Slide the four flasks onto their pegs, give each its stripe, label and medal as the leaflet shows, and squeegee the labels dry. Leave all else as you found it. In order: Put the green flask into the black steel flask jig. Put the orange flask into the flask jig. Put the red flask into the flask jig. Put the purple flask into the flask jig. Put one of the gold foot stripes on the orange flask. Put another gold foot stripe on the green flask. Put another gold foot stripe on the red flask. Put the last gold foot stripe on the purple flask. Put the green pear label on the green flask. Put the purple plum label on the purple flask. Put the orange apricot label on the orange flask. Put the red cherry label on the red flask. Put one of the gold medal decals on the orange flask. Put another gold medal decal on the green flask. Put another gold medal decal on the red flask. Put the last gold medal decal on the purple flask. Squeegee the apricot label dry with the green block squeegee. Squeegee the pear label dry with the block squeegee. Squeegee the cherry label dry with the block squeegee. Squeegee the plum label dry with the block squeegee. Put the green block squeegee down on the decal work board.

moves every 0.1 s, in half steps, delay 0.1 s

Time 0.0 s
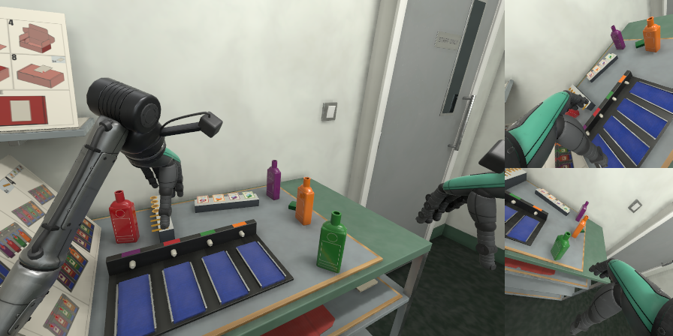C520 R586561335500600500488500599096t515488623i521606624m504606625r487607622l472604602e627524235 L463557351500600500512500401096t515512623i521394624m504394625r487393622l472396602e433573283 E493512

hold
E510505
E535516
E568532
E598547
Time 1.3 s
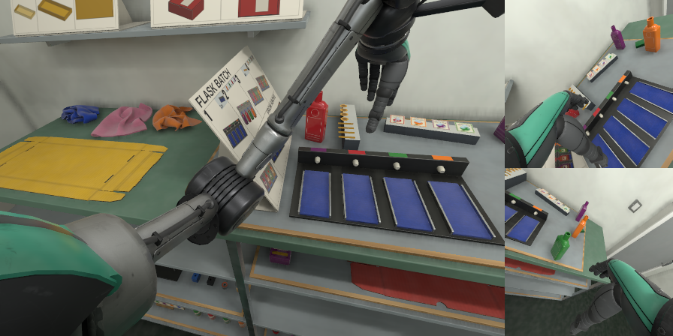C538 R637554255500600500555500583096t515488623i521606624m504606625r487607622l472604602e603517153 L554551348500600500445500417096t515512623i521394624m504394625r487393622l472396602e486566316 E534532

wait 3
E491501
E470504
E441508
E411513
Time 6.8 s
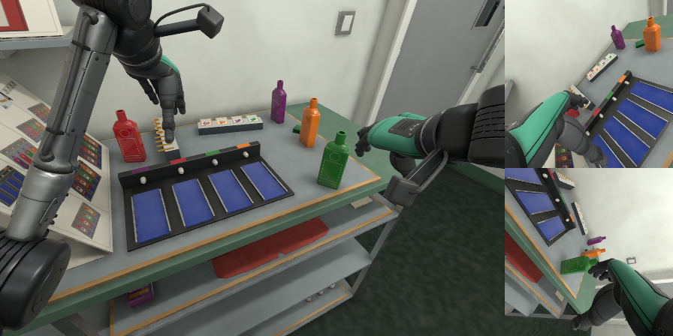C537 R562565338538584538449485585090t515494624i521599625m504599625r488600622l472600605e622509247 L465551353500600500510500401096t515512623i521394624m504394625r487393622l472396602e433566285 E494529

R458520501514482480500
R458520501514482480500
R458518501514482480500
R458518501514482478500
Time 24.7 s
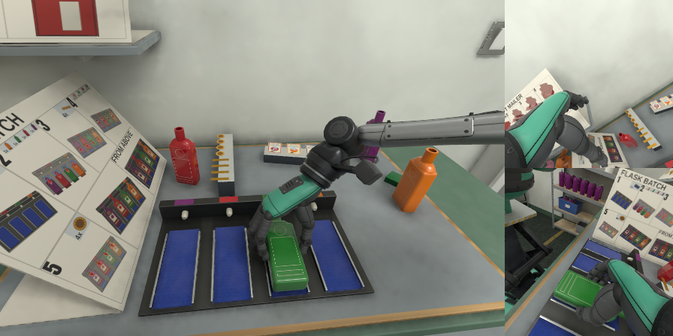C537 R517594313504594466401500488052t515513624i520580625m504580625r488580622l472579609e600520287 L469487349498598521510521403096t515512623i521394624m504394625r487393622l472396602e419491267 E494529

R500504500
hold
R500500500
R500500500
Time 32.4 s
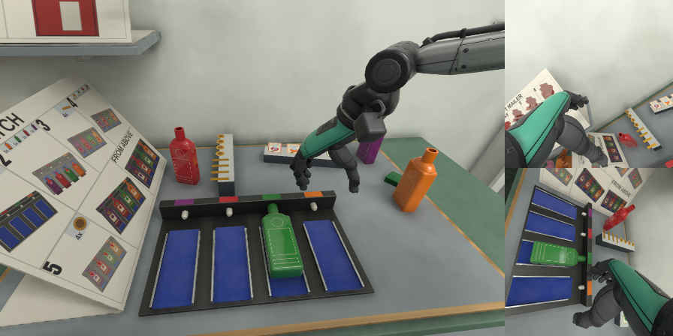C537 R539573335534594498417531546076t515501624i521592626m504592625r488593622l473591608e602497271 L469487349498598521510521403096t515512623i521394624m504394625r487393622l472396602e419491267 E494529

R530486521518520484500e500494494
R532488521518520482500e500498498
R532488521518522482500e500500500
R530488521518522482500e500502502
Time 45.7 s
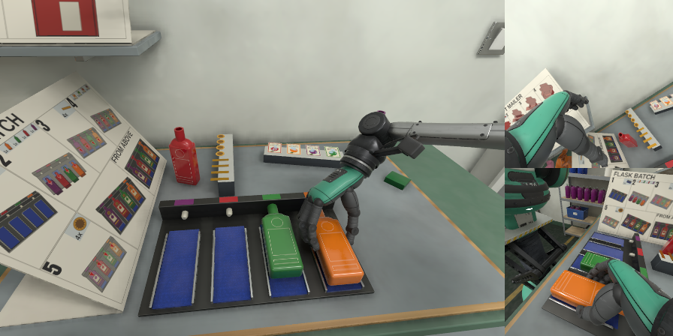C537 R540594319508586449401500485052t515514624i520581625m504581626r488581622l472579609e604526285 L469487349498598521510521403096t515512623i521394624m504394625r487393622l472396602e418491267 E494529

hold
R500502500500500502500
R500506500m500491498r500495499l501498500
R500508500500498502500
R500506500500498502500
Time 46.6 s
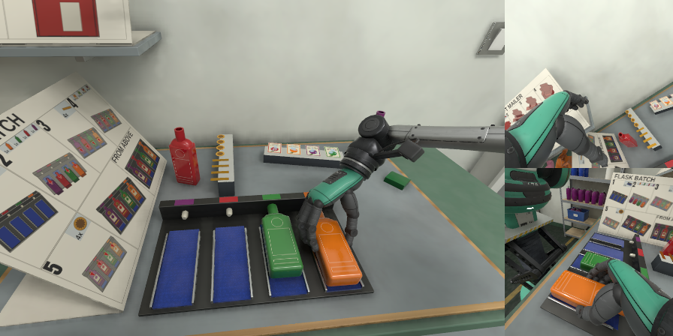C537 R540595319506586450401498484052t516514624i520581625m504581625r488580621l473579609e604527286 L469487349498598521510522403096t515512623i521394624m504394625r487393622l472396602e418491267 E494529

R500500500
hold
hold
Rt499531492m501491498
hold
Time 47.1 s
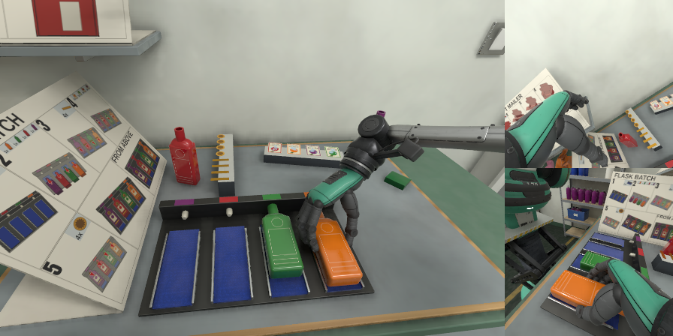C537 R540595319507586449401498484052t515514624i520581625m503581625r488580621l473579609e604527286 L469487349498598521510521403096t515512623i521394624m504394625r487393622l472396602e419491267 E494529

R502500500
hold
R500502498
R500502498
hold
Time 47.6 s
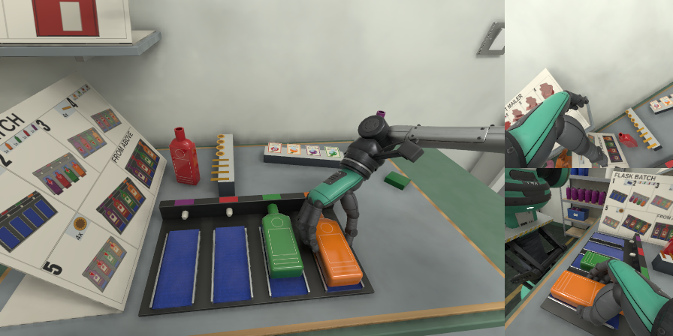C537 R540595319506586449401498484052t515514624i520581625m504581625r488581621l473579609e604527286 L469487349498598521510521403096t515512623i521394624m504394625r487393622l472396602e419491267 E494529

hold
R502502500
R500502502
R500500506
R500500508
R500500508
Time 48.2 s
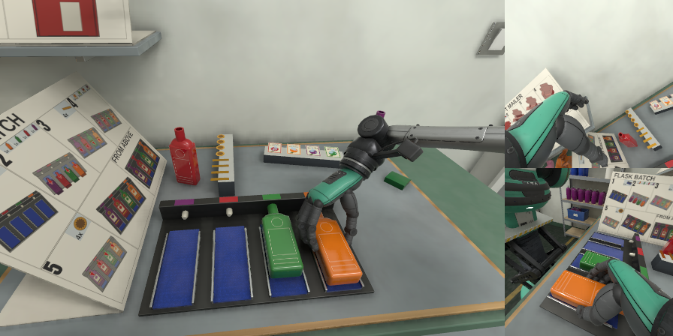C537 R540595320506586449401498484052t515514624i520581625m504581625r488581621l473579609e603527286 L469487349498598521510521403096t515512623i521394624m504394625r487393622l472396602e419491267 E494529

R500502508
R500502510
R500502510500502498500
R500502508
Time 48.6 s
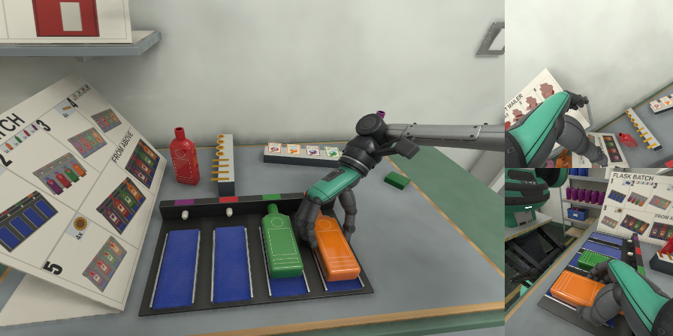C537 R540595322506586449401498484052t515514624i520581625m504581625r488581621l473579609e602527287 L469487349498598521510522403096t515512623i521394624m504394625r487393622l472396602e419491267 E494529

R500502508
R500502510
R500502510
R500502508
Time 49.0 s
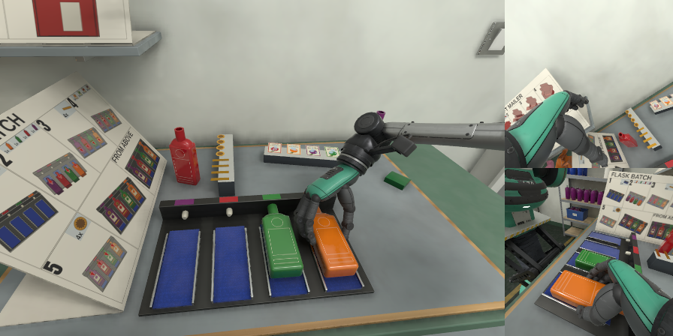C537 R540595323506586449401498485052t515514624i520581625m504581625r489581621l473579609e601527288 L469487349498598521510522403096t515512623i521394624m504394625r487393622l472396602e419491267 E494529

R502502508
R502502508
R500502508
R500500508
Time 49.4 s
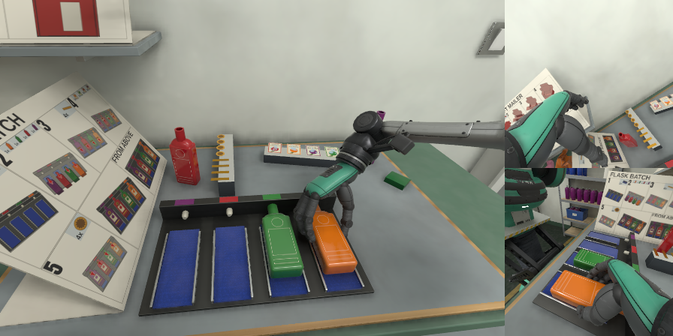C537 R540595325506586449401498484052t514514624i520581625m504581625r489581621l473580609e600528289 L469487349498598521510522403096t515512623i521394624m504394625r487393622l472396602e419491267 E494529

R500500508
hold
R500500502500500500500
hold
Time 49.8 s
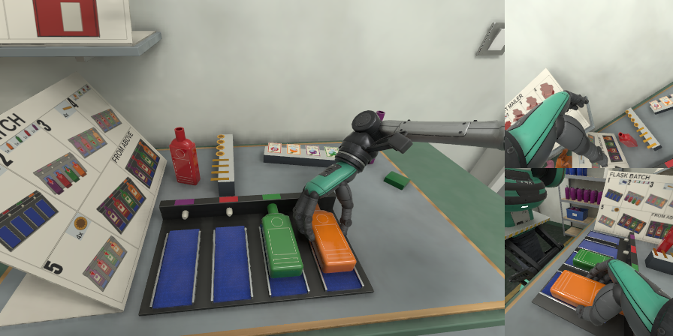C536 R540595325507586449401498484052t515514624i520582625m504581625r489581621l473579609e599528290 L469487349498598521510522403096t515512623i521394624m504394625r487393622l472396602e419492267 E494529

hold
hold
Ri501484497r499496500l499497501
hold
R500500500500500500500
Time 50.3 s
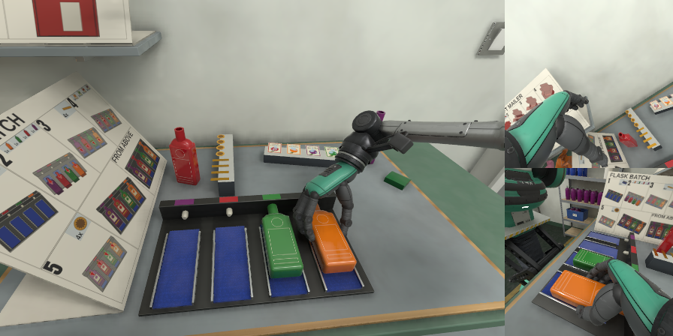C537 R540595325506586449401498484052t515514624i521581625m504581625r488581621l472579609e599528290 L469487349498598521510522403096t515512623i521394624m504394625r487393622l472396602e419491267 E494529

Ri500484498l500499500
R500500502
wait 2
Rt500516497i500492499m500495499r499498500l500499500
Rt501500500i500499500m500499500r500499500l500499500
Rt500499500i500501500m500501500r500501500l500501500
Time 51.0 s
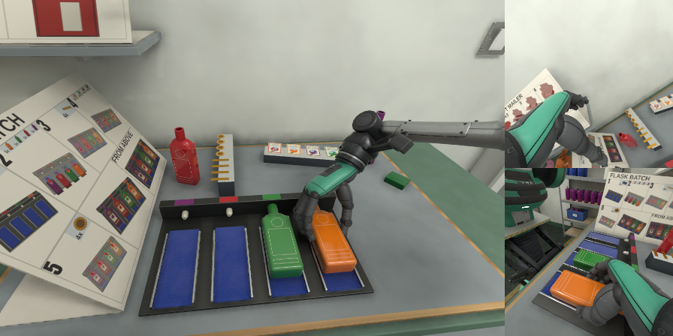C537 R540595325506586449401498484053t515514624i521582625m504581625r488581621l473580609e599528289 L469487349498598521510522403096t515512623i521394624m504394625r487393622l472396602e419491267 E494529

Rt500499500i500502500m500502500r500502500l500502500
R500500500t499499500i500503500m500503500r500503500l500503500
Rt499499500i500503500m500503500r500504500l500504500
Rt499492500i500506500m500506500r499509500l500505501
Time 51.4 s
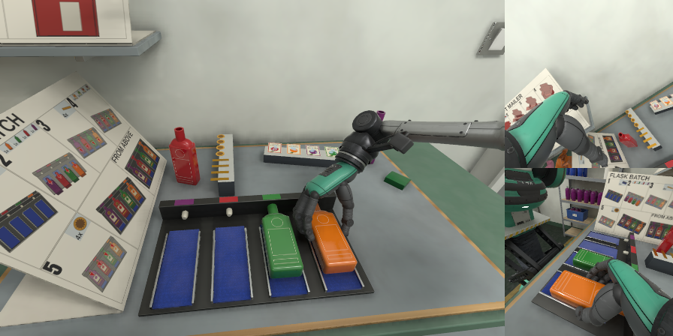C537 R540595325506586449401498484058t515511624i521584625m504583625r488582621l473581609e599528289 L469487349498598521510521403096t515512623i521394624m504394625r487393622l472396602e418491267 E494529

Rt500494500i500504500m500504500
Rt500496500i500501500m500502500r499503500
Rr500498500l500503499
Rt500501500
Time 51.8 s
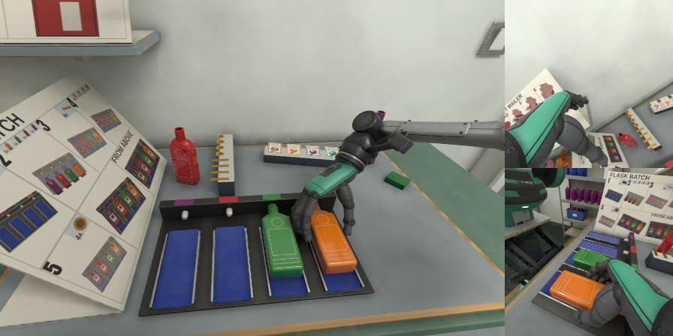C537 R540596325506586449401498484068t515505624i521589625m504588625r488590621l473587610e599528289 L469487349498598521510521403096t515512623i521394624m504394625r487393622l472396602e419491267 E494529

hold
hold
R502484500500500498500
R502466500
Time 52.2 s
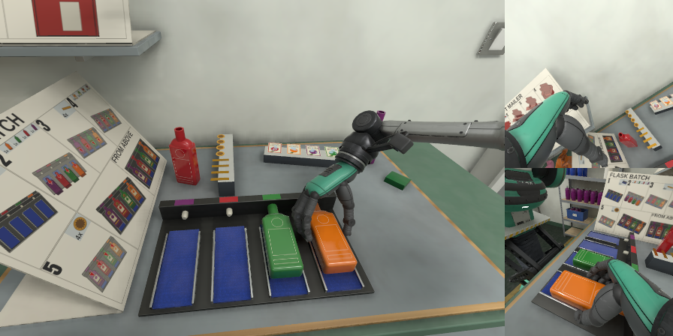C537 R540595325507586449401498484067t515506624i521588625m504588625r488588621l473588610e599528289 L469487349498598521510521403096t515512623i521394624m504394625r487393622l472396602e419491267 E494529

R502450498502502500500
R500442498506502500500
R502446498514502500500
R506454498524504498500
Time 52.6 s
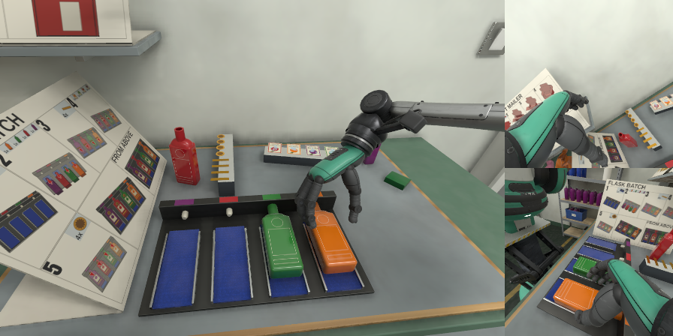C537 R540584325507588452401499485067t515506624i521588625m504588625r488588621l473588610e601524287 L469487349498598521510521403096t515512623i521394624m504394625r487393622l472396602e419491267 E494529

R508464500530506499500
R506472500530506501500
R506476498530506499500
R506478498532506499500
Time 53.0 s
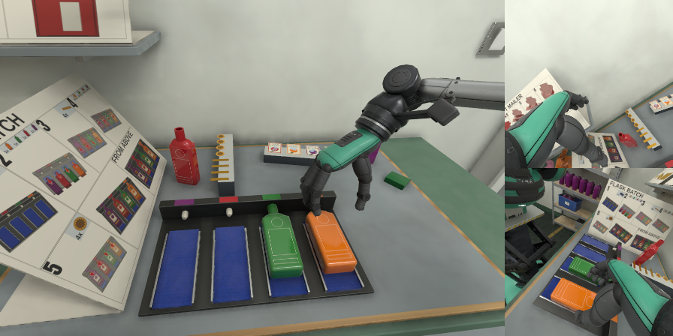C537 R542578326506596472401503490067t515506624i521588625m504588625r488588621l473588610e608519279 L469487349498598521510521403096t515512623i521394624m504394625r487393622l472396602e418491267 E494529

R506478498532506499500
R508480500532506499500
R510480500532506499500
R510480500530506501500
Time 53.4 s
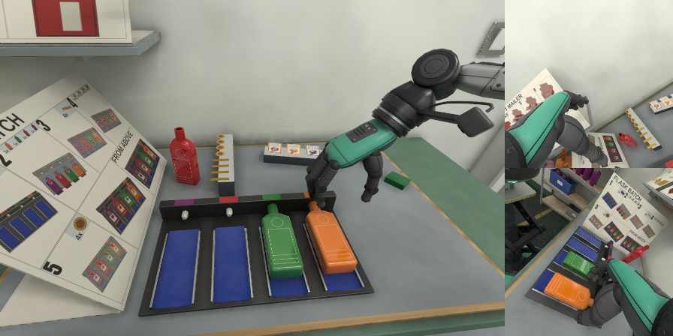C537 R543573327507600496400507496067t515506624i521588625m504588625r488588621l473588610e616518270 L469487349498598521510521403096t515512623i521394624m504394625r487393622l472396602e419491267 E494529

R510480498530506501500
R508482498532506499500
R508482498532504499500
R508482498530504499500
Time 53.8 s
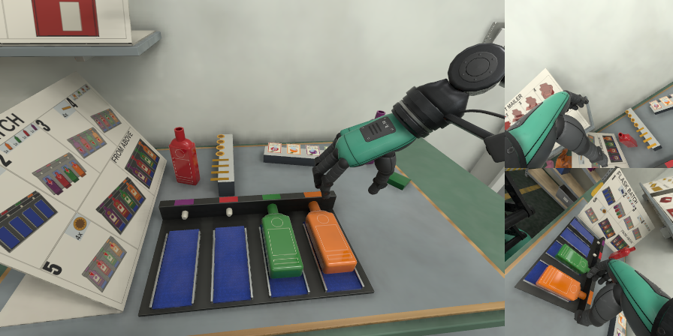C537 R545569327508598519400508502067t515506624i521588625m504588625r488588621l473588610e622521261 L469487349498598521510521403096t515512623i521394624m504394625r487393622l472396602e418491267 E494529

R508482500530506499500
R506482500530506499500
R504482498530506499500
R504484498528504498500
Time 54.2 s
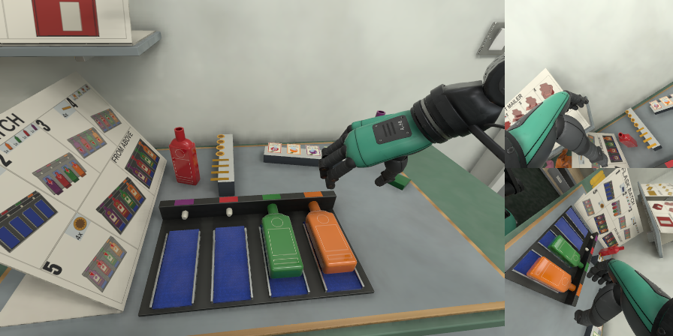C537 R547565328510591541401508508067t515506624i521588625m504588625r488588621l473588610e626526253 L469487349498598521510521403096t515512623i521394624m504394625r487393622l472396602e418491267 E494529

R504486500524504500500
R504488500518504500500
R502494500510502500500
hold
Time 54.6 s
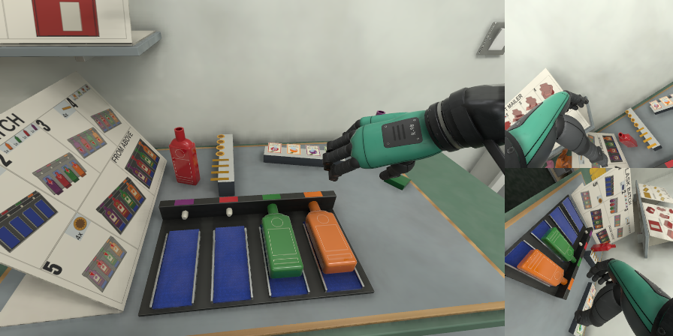C537 R548562329512583554401506512067t515506624i521588625m504588625r488588621l473588610e628532248 L469487349498598521510521403096t515512623i521394624m504394625r487393622l472396602e418491267 E494529

hold
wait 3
R504500500500502500500
R510500504500504502500
R514498508500508502500
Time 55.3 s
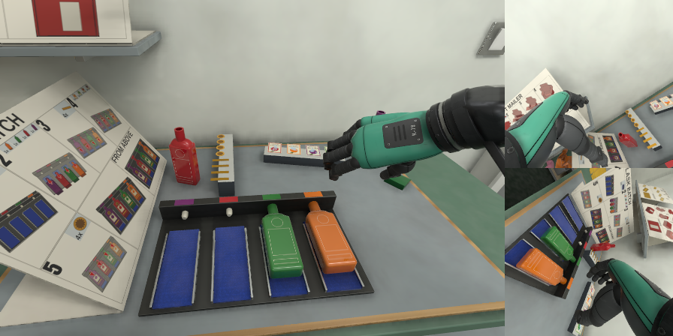C537 R548562329512583555401506513067t515506624i521588625m504588625r488588621l473588610e628533248 L469487349498598521510521403096t515512623i521394624m504394625r487393622l472396602e419491267 E494529

R520498510500510504500
R526500512500514506500
R532502515500516508500
R534504517498518510500
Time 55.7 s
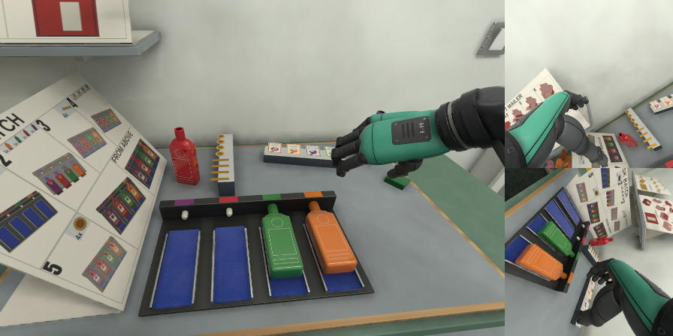C537 R552562331514583554402503520067t515506624i521588625m504588625r488588621l473588610e629535246 L469487349498598521510521403096t515512623i521394624m504394625r487393622l472396602e419491267 E494529

R534506519498518512500e502528486
R534508521498520514500e502538488 Le500504500
R534510521496522516500e500546490
R528510520496522518500e496548494
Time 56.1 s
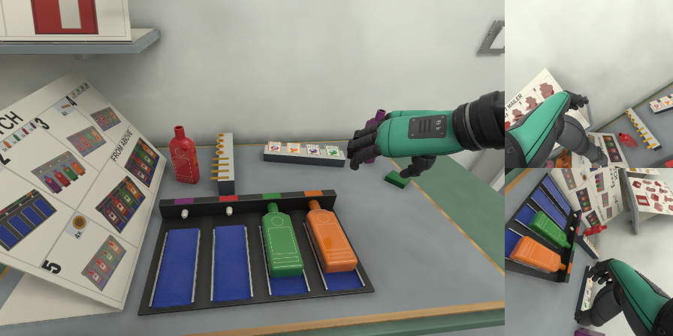C537 R560563334513585550406495534067t515506624i521588625m504588625r488588621l473588610e630541242 L469487349498598521510521403096t515512623i521394624m504394625r487393622l472396602e419491267 E494529

R520520520494520520500e494552498
R510520524496518522500e490554506
R500526526494516522500e486560512
R486522528494514524500e480560522
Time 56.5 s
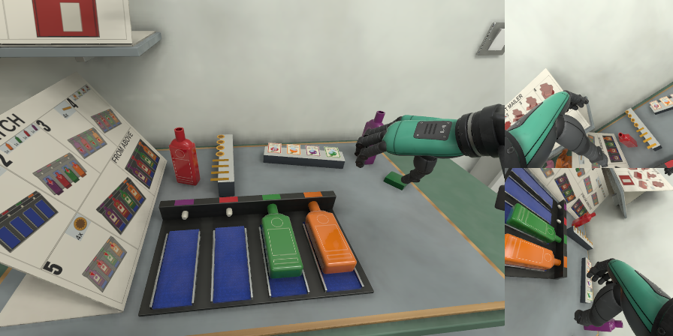C537 R564567339507589545414483548067t515506624i521588625m504588625r488588621l473588610e628553243 L469487349498598521510521403096t515512623i521394624m504394625r487393622l472396602e418492267 E494529

R468520527494510524500e473558530
R449522529494506524500e467558541
R433514531494504522500e461552551
R416512527492500520500
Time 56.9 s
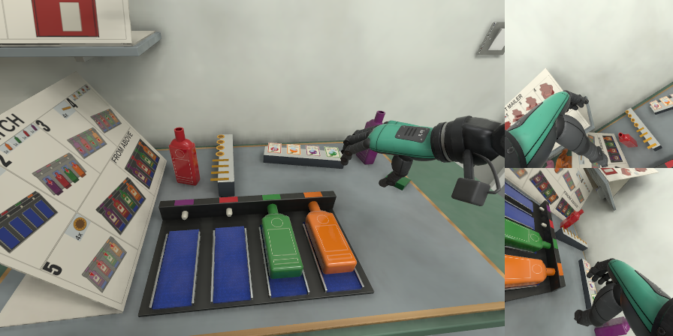C537 R557573346494591540422471556067t515506624i521588625m504588625r488588621l473588610e623566249 L469487349498598521510522403096t515512623i521394624m504394625r487393622l472396602e418491267 E494529

R398504524494496518500
R384496520496492514500e445526571
R372488514498488510500e443510577
R364482506500486506500e439498579
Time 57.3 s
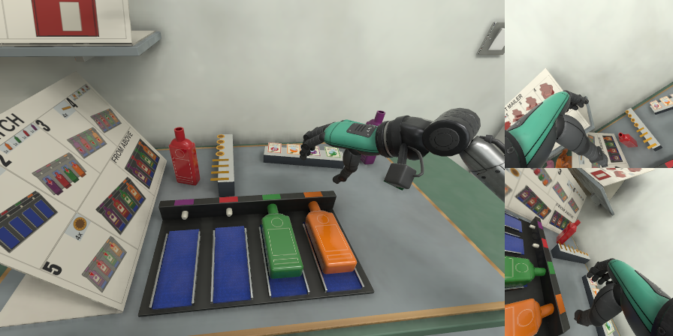C537 R535574351482592535425464556067t515506624i521588625m504588625r488588621l473588610e612574264 L469487349498598521510521403096t515512623i521394624m504394625r487393622l472396602e418492267 E494529

R358478498502484502500e435488579
R358472488506484496500e433474579
R360472480508484492500e431464575
R366474472512484488500e431452569
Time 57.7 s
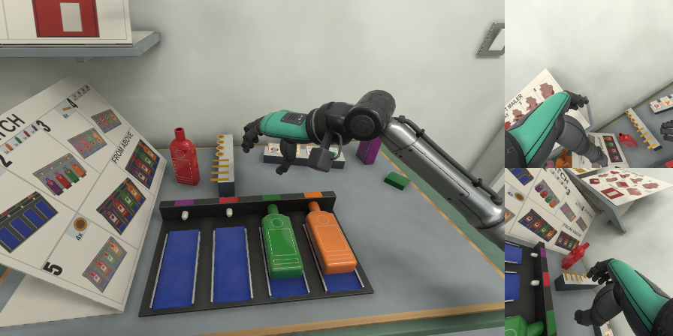C537 R505570351477592533419464546067t515506624i521588625m504588625r488588621l473588610e598571282 L469487349498598521510521403096t515512623i521394624m504394625r487393622l472396602e418492267 E494529

R377476468516486484500e431442561
R387480464518488482500e433434553
R399486464520488480500e433428545
R413490468522490478500e437426535
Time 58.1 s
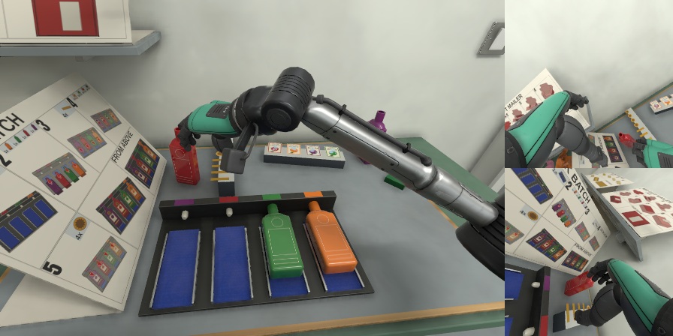C537 R478565345485590540411470534067t515506624i521588625m504588625r488588621l473588610e582558296 L469487349498598521510521403096t515512623i521394624m504394625r487393622l472396602e419491267 E494529

R426494473524494478500e440424525
R440496479528496478500e444424517
R452496485528496478500e448426511
R462498491528498478500e450430503
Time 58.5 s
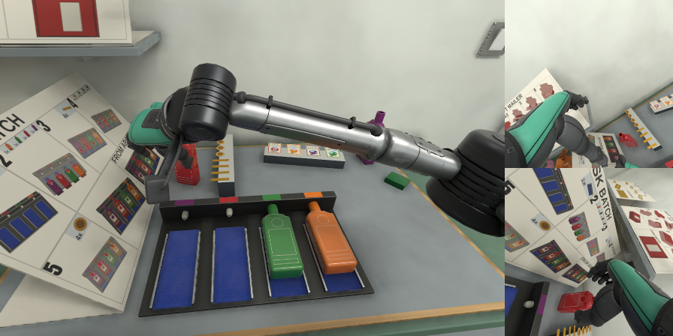C537 R461563341498583556405481525067t515506624i521588625m504588625r488588621l473588610e569542302 L469487349498598521510521403096t515512623i521394624m504394625r487393622l472396602e419492267 E494529

R470496499528500480500e454432497
R480494506528500482500e460436493
R486496508526502482500e464446491
R492492510526502484500e468450489
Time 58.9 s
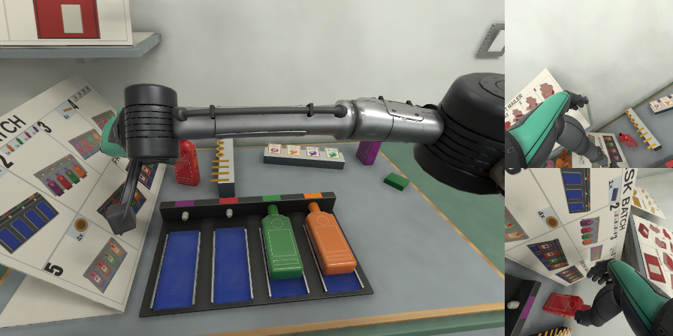C536 R455563341510569572403491521067t515506624i521588625m504588625r488588621l473588610e559527303 L469488349498598521510521403096t515512623i521394624m504394625r487393622l472396602e418492267 E494529

R494490512522502488500e474456490
R498492512518502490500e478464490 Le502504502
R500490510516502490500e482472490
R500484508514502494500e486472490
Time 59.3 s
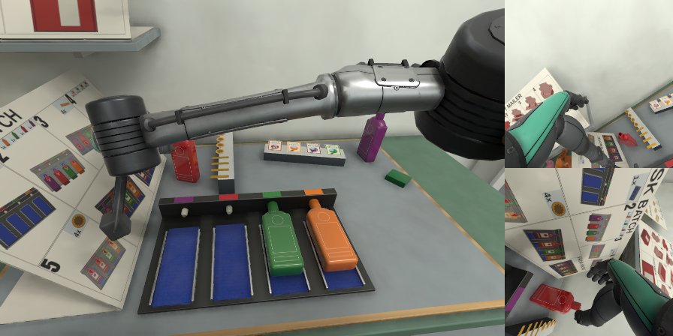C537 R454560344517554582402498522067t515506624i521588625m504588625r488588621l473588610e553517300 L469487349498598521510521403096t515512623i521394624m504394625r487393622l472396602e419491267 E494529

R500500502508500496500e490490496
R500496504504500498500e496490496
R500500502e498496498
Re500500500
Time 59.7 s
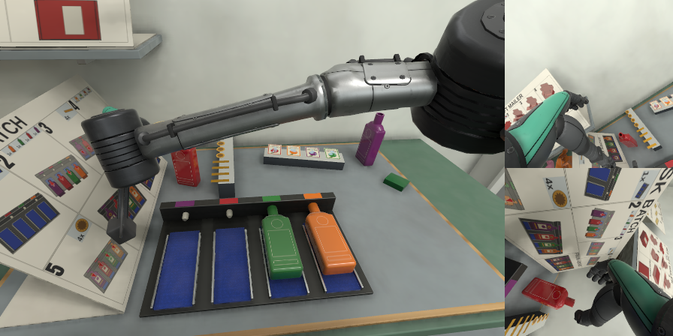C536 R454559346520548586403500523067t515506624i521588625m504588625r488588621l473588610e550514299 L469488349498598521510522403096t515512623i521394624m504394625r487393622l472396602e418492268 E494529

hold
hold
R502510504t500497500i500503500m500503500r500504500l499505498
R504522512t500496500i500505500m500505500r500505500l499506498
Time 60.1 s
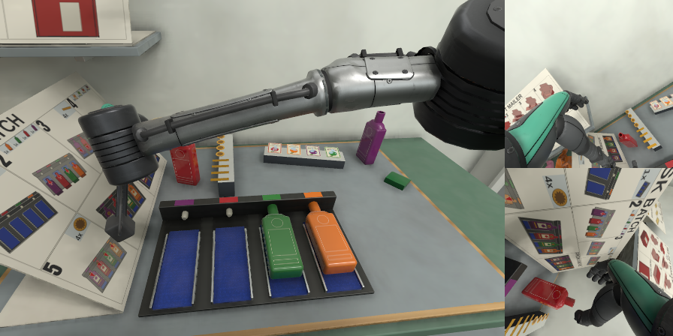C537 R454558346520548586403500523067t515506624i521588625m504588625r488588621l473588610e550513299 L469487349498598521510521403096t515512623i521394624m504394625r487393622l472396602e418492267 E494529

R506532518t500496500m500504500
R508538522
R508544526
R508548526
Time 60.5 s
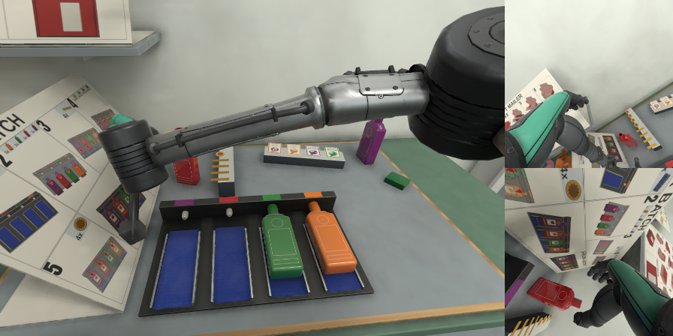C537 R455565349520548586403500523075t515502624i521592625m504592625r488592621l472594608e551517300 L469487349498598521510521403096t515512623i521394624m504394625r487393622l472396602e419492267 E494529

R508548528
R507548530e498524506
R507548532502500500500e496522504
R507544532
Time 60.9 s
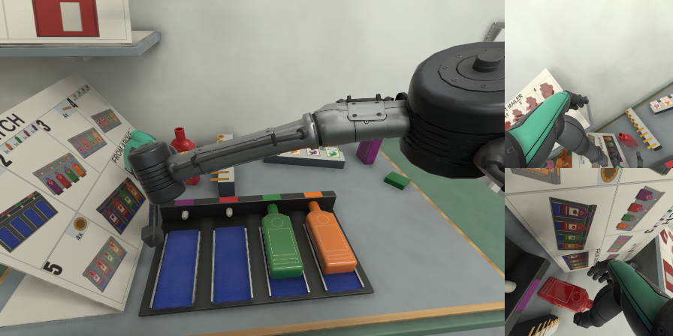C537 R457575356520548585403500523076t515502624i521592625m504592625r488592621l472594608e551523302 L469487349498598521510522403096t515512623i521394624m504394625r487393622l472396602e419491267 E494529

R507532534
R507530532
R505520532
R505516530
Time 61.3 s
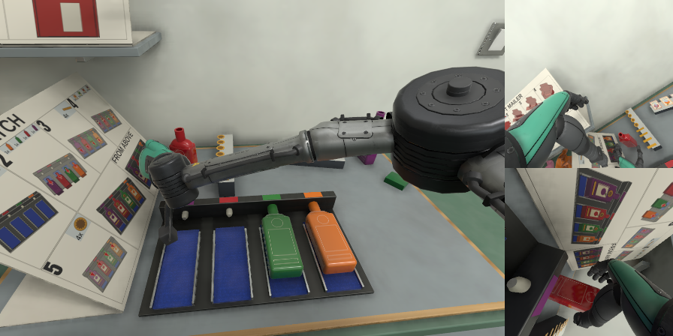C537 R458584363520547586403500523076t515502624i521592625m504592625r488593621l472594608e550529303 L469487349498598521510521403096t515512623i521394624m504394625r487393622l472396602e418492267 E494529

R506512524
R506510518
R504504510
hold
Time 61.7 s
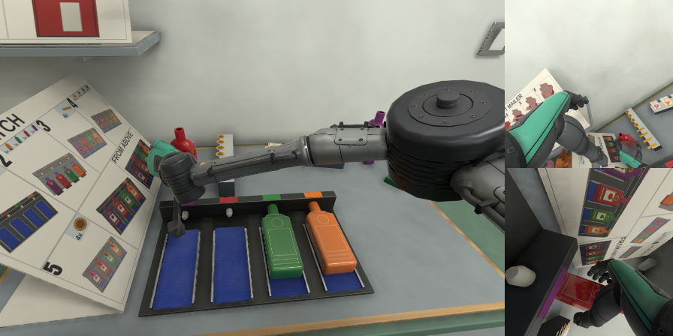C537 R460587369520547586403500523076t515502624i521592625m504592625r488593621l472594608e550532303 L469487349498598521510521403096t515512623i521394624m504394625r487393622l472396602e419492267 E494529

hold
Rt500503500i500496500m500497500r500497500l500497501
Rt500506500i500494500m500495500r500494500l501495502
Ri500494500m500495500l500496501
Rt500505500i500494500m500495500r500494500l500494501
